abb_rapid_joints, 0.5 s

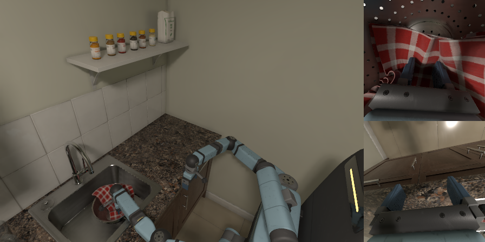R joints 92 26 -80 103 -86 101 -102, 537 -69 965, 0 0 -100, 0 100 0, 94. L joints 82 7 -83 22 81 -85 -104, 856 225 782, 1 0 -100, 87 -50 1, 42. Torso joints 131. Camera 200 655 1921, 42 -72 -54, -84 -53 6
T_ROB_R: MoveAbsJ [92.0,25.7,-79.5,103.3,-85.6,100.6,-101.8], vmax, fine, tool0;
T_ROB_R: g_MoveTo 94.0;
T_ROB_L: MoveAbsJ [82.2,6.7,-82.8,22.5,81.3,-84.8,-104.3], vmax, fine, tool0;
T_ROB_L: g_MoveTo 41.7;
Set_torso [130.5];

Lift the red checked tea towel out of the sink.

T_ROB_L: MoveAbsJ [82.5,5.8,-82.5,20.0,81.5,-85.3,-108.3], vmax, fine, tool0;
T_ROB_L: g_MoveTo 71.7;
